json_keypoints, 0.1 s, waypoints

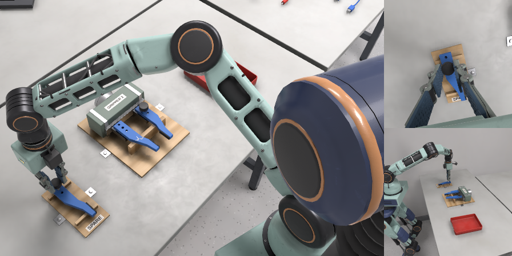R 473 375 923, 1 0 -100, 30 -95 0, 24. Base. Camera -110 398 1845, 48 -35 -81, -53 -84 5
{"arm": {"points": [472.2, 374.6, 1042.8, 466.8, 395.8, 922.8, 479.9, 354.0, 922.8]}, "base": [0.0, 0.0, 0.000]}

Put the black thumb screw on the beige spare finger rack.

{"arm": {"points": [472.5, 374.8, 1038.7, 468.3, 391.7, 918.7, 478.8, 358.2, 918.7]}, "base": [-0.2, 0.2, 0.000]}
